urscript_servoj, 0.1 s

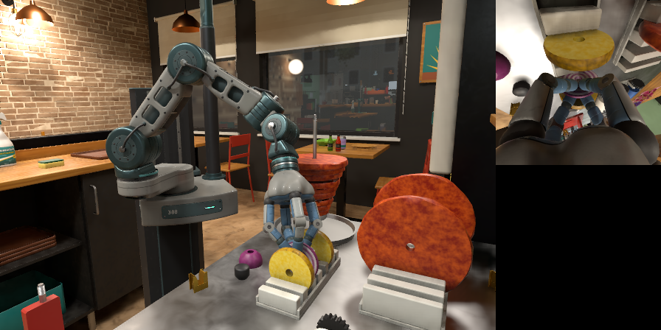R joints 39 -99 32 101 34 32 49, 545 195 87, 49 -10 -87, 86 -15 50, 12, tips 0 -15 155, 16 0 157, 0 16 156, -16 0 157. Torso joints 564. Base. Camera 1122 -97 382, -93 31 -19, 32 95 -3
servoj([0.6727, -1.7362, 0.5663, 1.7673, 0.5893, 0.5528, 0.8583])
rq_move(236)
set_thumb([0.000, -0.015, 0.155])
set_index([0.016, 0.000, 0.157])
set_middle([0.000, 0.016, 0.156])
set_ring([-0.016, 0.000, 0.157])
set_torso([0.564])
set_base([0.000, 0.000, 0.0000])

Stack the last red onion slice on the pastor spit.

servoj([0.6889, -1.7248, 0.4624, 1.7577, 0.5659, 0.6366, 0.8583])
rq_move(255)
set_thumb([0.000, 0.010, 0.138])
set_index([-0.028, 0.000, 0.121])
set_middle([0.000, -0.025, 0.123])
set_ring([0.027, 0.000, 0.122])
